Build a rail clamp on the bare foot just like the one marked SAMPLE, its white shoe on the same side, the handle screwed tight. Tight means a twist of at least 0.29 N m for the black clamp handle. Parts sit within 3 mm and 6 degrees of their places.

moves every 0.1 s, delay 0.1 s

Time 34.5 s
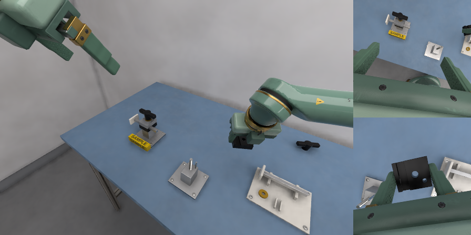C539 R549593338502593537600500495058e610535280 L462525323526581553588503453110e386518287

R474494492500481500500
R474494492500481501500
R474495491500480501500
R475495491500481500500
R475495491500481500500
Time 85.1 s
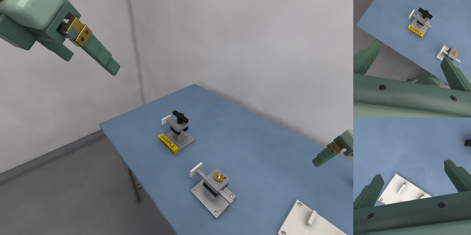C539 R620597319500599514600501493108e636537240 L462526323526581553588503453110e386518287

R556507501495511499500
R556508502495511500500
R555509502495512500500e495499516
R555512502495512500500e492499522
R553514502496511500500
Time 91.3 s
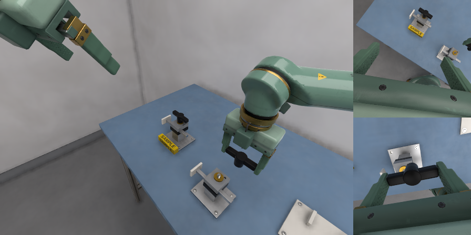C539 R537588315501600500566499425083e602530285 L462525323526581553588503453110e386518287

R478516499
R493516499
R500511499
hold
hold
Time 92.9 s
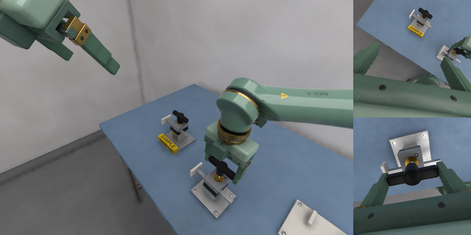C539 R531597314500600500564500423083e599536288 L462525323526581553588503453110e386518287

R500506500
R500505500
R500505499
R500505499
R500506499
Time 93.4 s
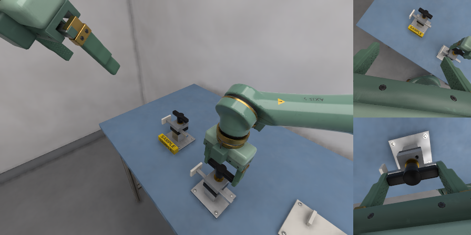C539 R531600314500600500564500424083e599538288 L462525323526581553588503453110e386518287

R500505499
R500505499
R500500500
hold
hold
hold
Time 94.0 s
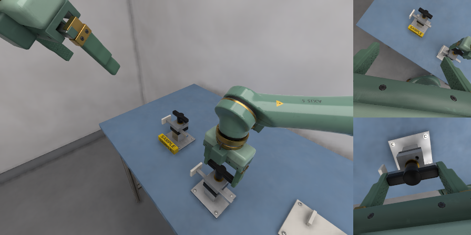C539 R531600315500600500564500424083e598538288 L462525323526581553588503453110e386518287

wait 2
R500500499500521500500
R500500499500542500500
R501500499500552499500
R501500499500553499500
R501499499500553499500
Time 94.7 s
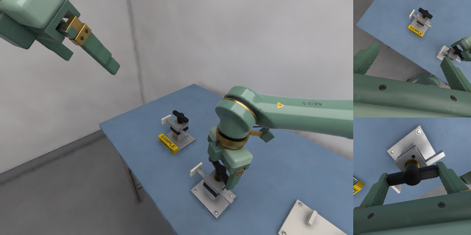C539 R531600314500600500512500401083e599542288 L462525323526581553588503453110e386518287

R501499499500549499500
R501499499500532499500
hold
R501499499499502499500
hold
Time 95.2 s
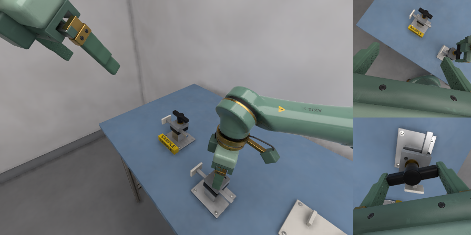C539 R531600314500600500457500410083e599546288 L462525323526581553588503453110e386518287

hold
R501499499500500499514
R501499499500500499511
hold
R500500500499499500500
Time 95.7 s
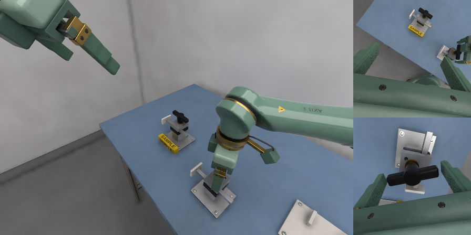C539 R531600314500600500456500410094e599546288 L462525323526581553588503453110e386518287

R501500499
R509500495
R518499490
R520500490
R515500492
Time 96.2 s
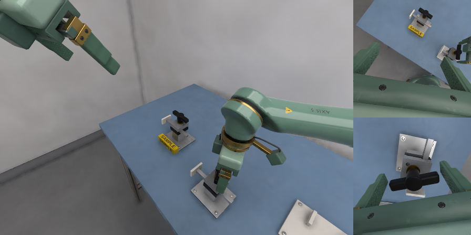C539 R536600312500600500457500410094e605546284 L462525323526581553588503453110e386518287

R508500496
hold
hold
hold
R500499499501500500460
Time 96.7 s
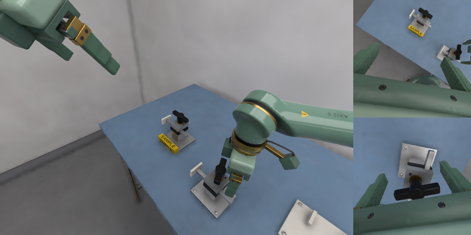C539 R539601311500600500457500410094e606546283 L462525323526581553588503453110e386518287

R500499499501500500460
R500500499500500500460
R500500500500500500460
R500500500500500500464
hold
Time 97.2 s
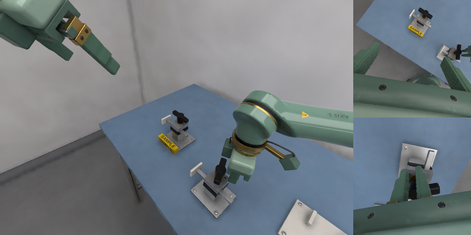C539 R539601311500600500457500410000e607546283 L462525323526581553588503453110e386518287

R499499498500499500500
R495499491500493500500
R489499485500487500500
R475500486500484500500
R463500494500484500500
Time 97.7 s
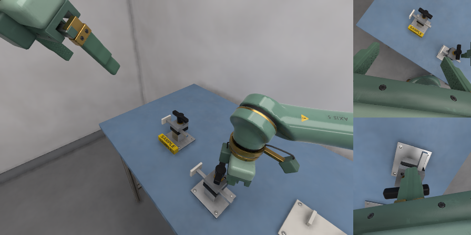C539 R534600306500600500471500404000e604545285 L462525323526581553588503453110e386518287

R461500511500484500500
R470500527500484500500
R488500539500484501500
R508500540500484501500
R528500530501484501500
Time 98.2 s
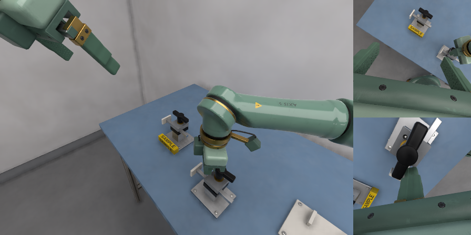C539 R524601320500600499500499400000e591543292 L462525323526581553588503453110e386518287

R539500514501484500500
R540499493501484500500
R533499474501484500500
R515499462500484500500
R497500458500484500500
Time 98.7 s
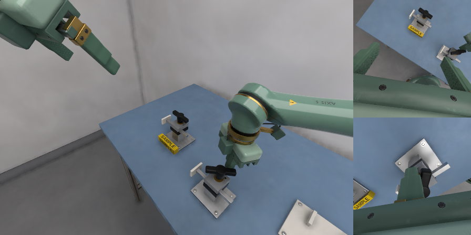C539 R539601315500600501529501404000e606541284 L462525323526581553588503453110e386518287

R477500467499484500500
R463500481499484500500
R459500502499484500500
R464500521500484500500
R481500535500484500500
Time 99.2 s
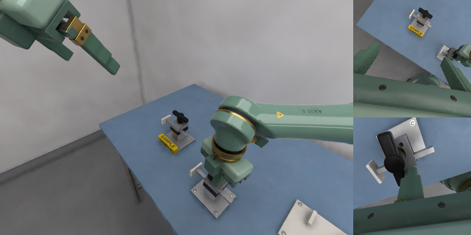C539 R524601310500600500555500417000e594540291 L462525323526581553588503453110e386518287

R499500541500484500500
R520500535501484501500
R535499523501484501500
R542499501501484501500
R538500482501484500500
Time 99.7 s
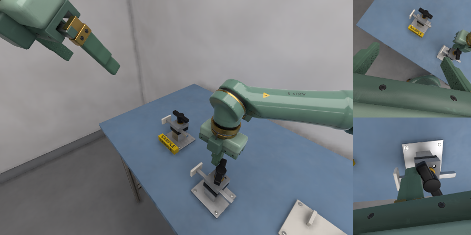C539 R534601323500600500577500437000e598537288 L462525323526581553588503453110e386518286

R522500465501484500500
R504499458500484500500
R483499462500484500500
R468499474499484499500
R459500494499484500500
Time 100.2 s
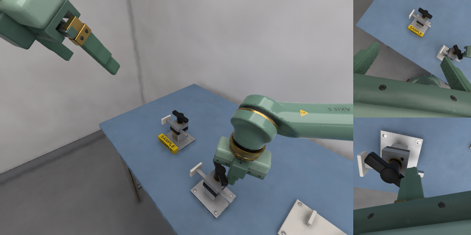C539 R533601306500600501592500462000e602536286 L462525323526581553588503453110e386518287

R461500514499484500500
R474500530499484500500
R492500539500484500500
R513500538501484501500
R530500529501484501500
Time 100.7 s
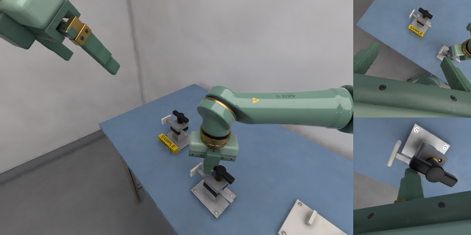C539 R524601320501600499600499490000e590535292 L462525323526581553588503453110e386518287

R540500509501485501500
R541500490501484500500
R529500471501484500500
R512499460500484500500
R490499460499484500500
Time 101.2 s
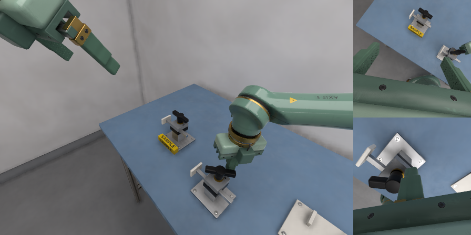C539 R539601314499600501598500519000e605533284 L462525323526581553588503453110e386518287

R473499468499484500500
R462500486500484500500
R459500505500484500500
R468500525499484500500
R483500537500484500500
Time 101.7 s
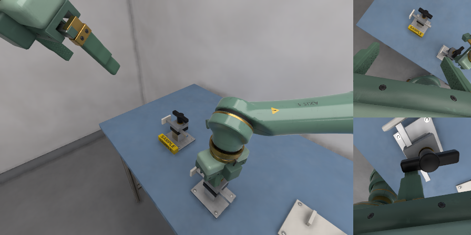C539 R523602310500600500588500547000e592532291 L462525323526581553588503453110e386518287

R505500540501484501500
R522500534501484501500
R528500519501484501500
R525500504500485500500
R515499498501490500500
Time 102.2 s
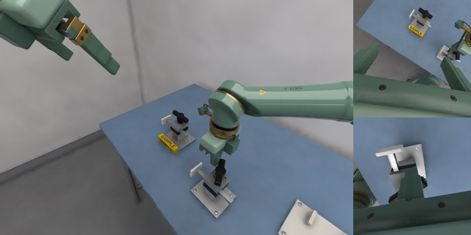C539 R531602323500600500571500570000e594531290 L462525323526581553588503453110e386518287

R503499498
R485499495
R472500491
R477500492
R490499496
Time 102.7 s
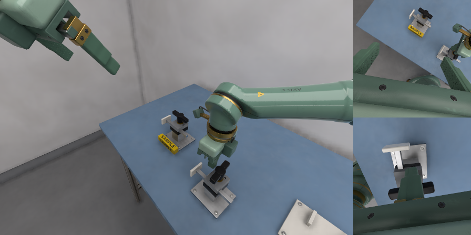C539 R525602321500600501569500572000e590531292 L462525323526581553588503453110e386518287

R499499499
hold
R500500500500500500540
R499499500500500500540
R500499499500500500540
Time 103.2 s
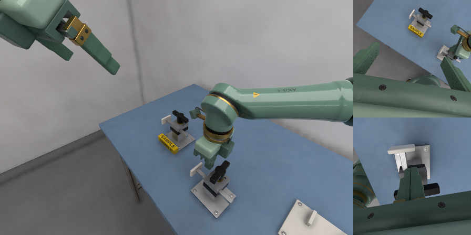C539 R524602321500600500569500572031e590531292 L462525323526581553588503453110e386518287

R500499499500500500540
R500500500500500500540
R500500500500500500530
hold
hold
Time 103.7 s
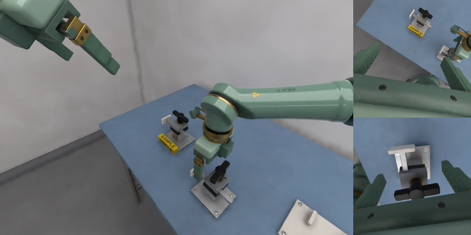C539 R524602321500600500569500572100e589531292 L462525323526581553588503453110e386518287

hold
hold
R508499492
R516499484
R517500483499499500500
R513500488
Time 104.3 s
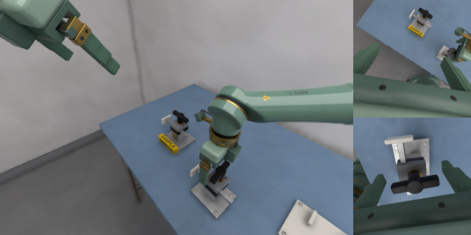C539 R529602316500600500569500573100e595531289 L462525323526581553588503453110e386518287

R507500494
hold
R500500499
hold
R500499499500500500460
R500499499500500500460
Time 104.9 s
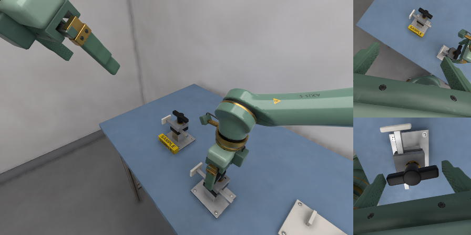C539 R531602315500600499568500573098e597530288 L462525323526581553588503453110e386518287

R500499500500500500460
R500500500500500500490
R500500500500500500490
R500500500500500500490
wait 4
R500500500500519500500
R500500500500537499500
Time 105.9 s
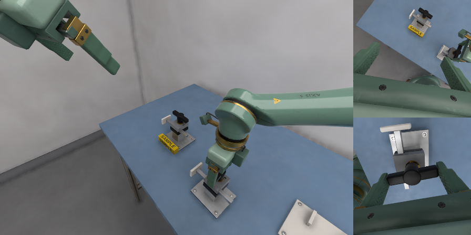C539 R531602315500600500575500566083e597531288 L462525323526581553588503453110e386518287

R500500500500545499500
R500500500500545499500e501503500
R500500500500546499500
R500500500499545499500
R500500500499545499500
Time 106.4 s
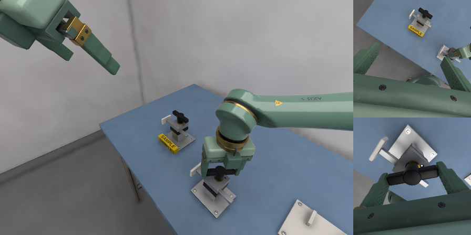C539 R531602315499600500599501490083e598534288 L462525323526581553588503453110e386518287

R500500500499545499500
R500499500499545499500
R500499500498545499500
R500499500498546499500
R500499500498545499500
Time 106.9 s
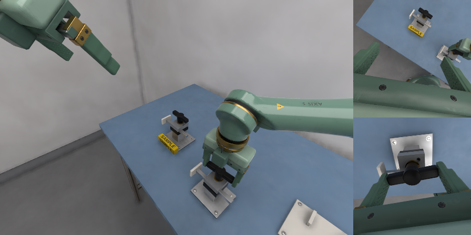C539 R531602315499600501560501420083e599539288 L462525323526581553588503453110e386518287

R500499500498540499500
R500499500498535499500
R500499500498528499500
R500499500498521499500
R500499500497512500500
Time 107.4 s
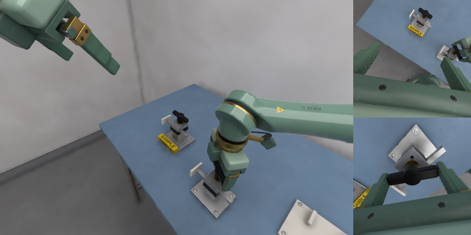C539 R531602315500600502509502400083e599543288 L462525323526581553588503453110e386518287

hold
hold
R500500500500500500500
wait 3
R500500500500500500527
hold
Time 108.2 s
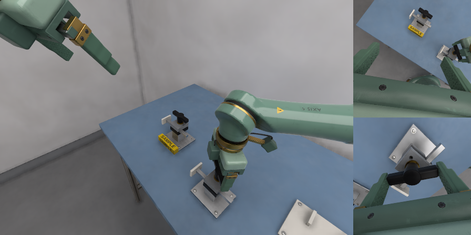C539 R531602315500600502505502400091e599543288 L462525323526581553588503453110e386518287

hold
hold
R500499499
R500493499498501500500
R500486499
R500477500
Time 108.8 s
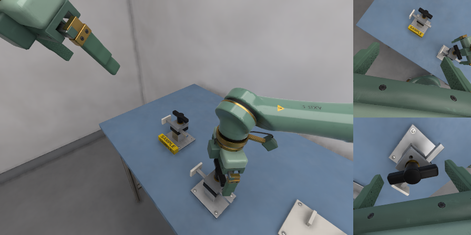C539 R531599314500600500504500400110e599542288 L462525323526581553588503453110e386518287

R500471499
R504470488
R508474473
R510477465
R511477463
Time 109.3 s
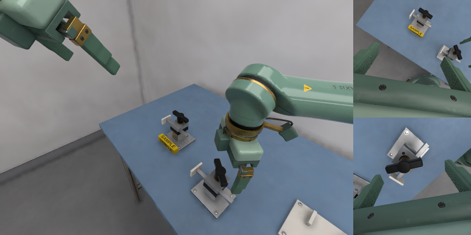C539 R533585306500600501504501400110e604534285 L462525323526581553588503453110e386518287

R509481468
R506486476
R504492486
hold
hold
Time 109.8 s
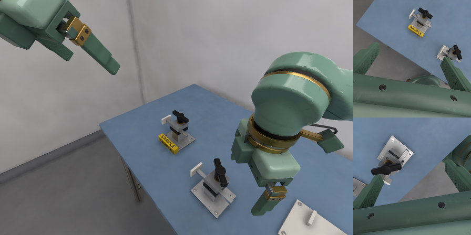C539 R537579295500600501504501400110e608531281 L462525323526581553588503453110e386518287

hold
hold
hold
hold
hold
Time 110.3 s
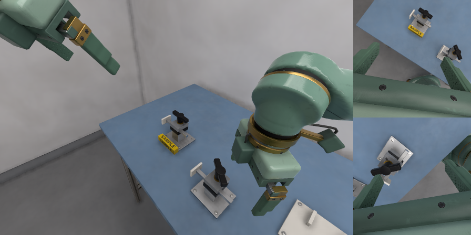C539 R537579295500600500504500400110e608531281 L462525323526581553588503453110e386518287

hold
hold
hold
hold
hold
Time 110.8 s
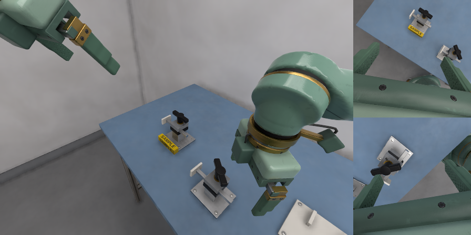C539 R537579295500600500504500400110e608531281 L462525323526581553588503453110e386518287

done
